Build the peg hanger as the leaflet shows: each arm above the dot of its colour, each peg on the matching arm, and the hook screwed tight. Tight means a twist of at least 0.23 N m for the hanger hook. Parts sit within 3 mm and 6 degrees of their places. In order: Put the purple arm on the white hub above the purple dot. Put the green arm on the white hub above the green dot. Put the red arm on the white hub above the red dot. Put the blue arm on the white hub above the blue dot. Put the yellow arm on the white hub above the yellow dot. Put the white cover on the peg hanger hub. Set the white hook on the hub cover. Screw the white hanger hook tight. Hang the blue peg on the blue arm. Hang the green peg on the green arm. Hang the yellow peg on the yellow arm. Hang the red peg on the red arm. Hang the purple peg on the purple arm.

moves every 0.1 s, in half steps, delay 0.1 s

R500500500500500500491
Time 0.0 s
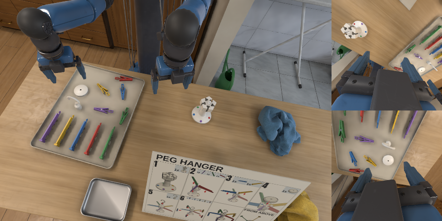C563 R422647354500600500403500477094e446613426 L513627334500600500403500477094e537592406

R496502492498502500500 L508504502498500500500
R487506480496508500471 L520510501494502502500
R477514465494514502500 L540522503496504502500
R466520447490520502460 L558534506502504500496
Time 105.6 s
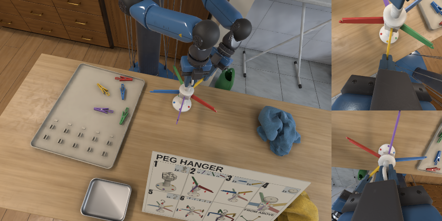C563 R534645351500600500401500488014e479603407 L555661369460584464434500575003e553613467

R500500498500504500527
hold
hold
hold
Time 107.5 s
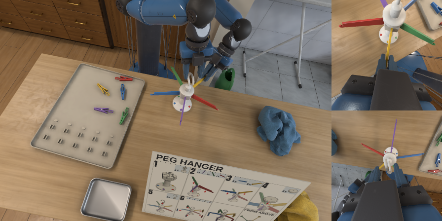C563 R533627351515598485402513488041e475606411 L555661369460584463434501575024e553613467

R419496517490500496500
R395532523496500504492
R393556528502500510500
R397570527506500512500
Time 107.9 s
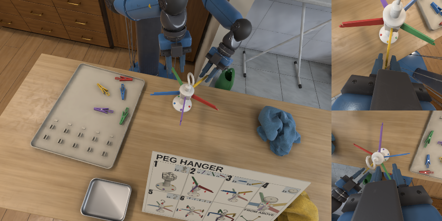C563 R513632355513597481401511488033e462612422 L555661369460584463434501575023e553613467

R403576525506500512500
R405578523504500510496 L504494504
R405576523500498508500 L510480510
R405576525498498506500 L512464514
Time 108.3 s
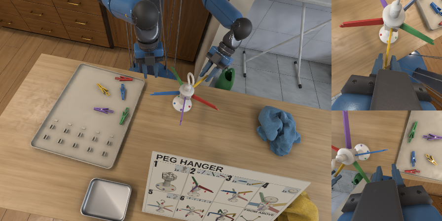C563 R492649360507599484401505487029e450613437 L556659370460584463434501575023e553613468

R405576525498500506500 L513452516498502498500
R409572523498500506496 L504448506494516490503
R417568521 L488450488487536478500
R430558516498500504500 L475454473483550469506
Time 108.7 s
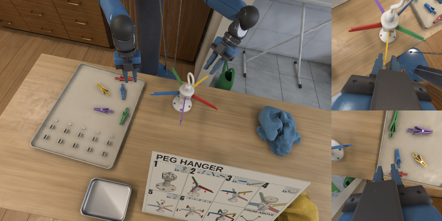C563 R472665366504599484401502486025e446612451 L556648371462585464444510583023e553613467

R450540512 L471454469481558463500
R472524507498500502500 L469450467481562461503
L469450469483564461500
L469450471485566462500
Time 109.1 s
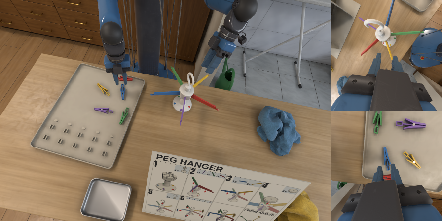C563 R465671367503598483401500486025e446611456 L550638364472590467493533594033e556613458

R500498500 L469452471487566464500
L467458471489566464504
L467468471491566464500
L469476469491566466500
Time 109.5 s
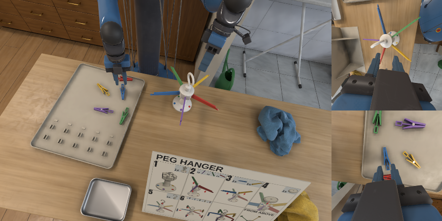C563 R465671367503598483401500486025e446611456 L543628358482594470549535580037e555612445

L469480469493568466500
L469484471495566466500
L471490473497562470500
L477496479499550476504
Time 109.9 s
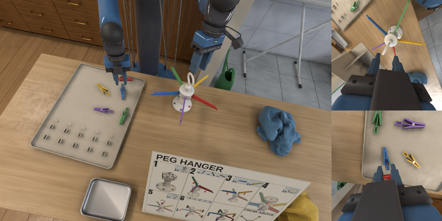C563 R465671367502598483401500486025e446611456 L536625351492596473588520544037e551609435

L484500487499536484500
L492500492500522490500
L498500496500508496497
hold
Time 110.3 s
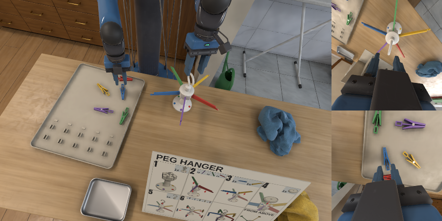C563 R465671367503598483401500486025e446611456 L533625349496597475596511527041e549608432

hold
hold
hold
hold
R498512510500502500500 L500514502506502500500
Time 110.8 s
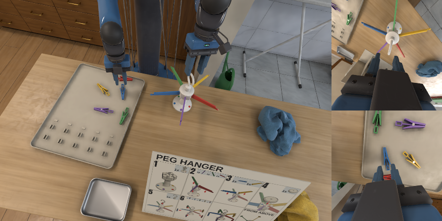C563 R465671367503598483401500486025e446611456 L533625349495597474596512527038e549608432

R499526520 L502530504512502498500
R501536524500502500500 L502546506516500495500
R501538518 L500554506518500495500
R500536510500502500500 L500558506522500497500
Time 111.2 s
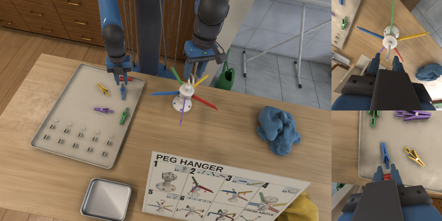C563 R465678372502598483401500488025e445611459 L534635350498599486596506527038e549608431

R500530502500502500476 L502556506522500497500
R500518500 L502548504518500497500
L500536502512500498500
L500518504
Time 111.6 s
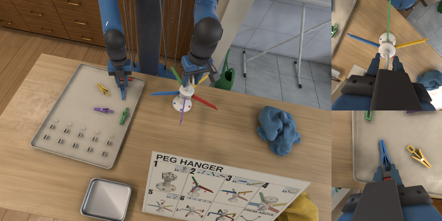C563 R465683372502598483401500489024e445611459 L534646351500600500596500528038e549606427

hold
hold
L500500500500500500462
hold
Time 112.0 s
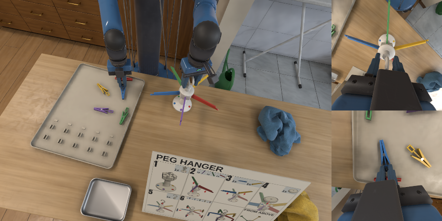C563 R465683372502598483401500489011e445611459 L534646351500600500596500528038e549606428

hold
hold
hold
hold
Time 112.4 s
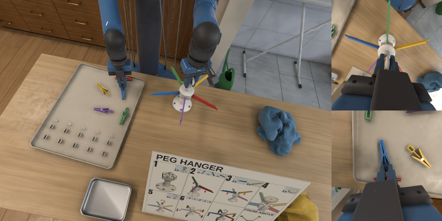C563 R465683372502598483401500489011e445611459 L534646351500600500596500528011e549606428

hold
hold
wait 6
R500496500
R500484500
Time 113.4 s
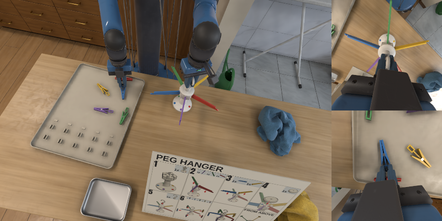C563 R465682372502598483401500489011e445611459 L534646351500600500596500528011e549606428

R500470500
R500464500
R500466500
R500478500
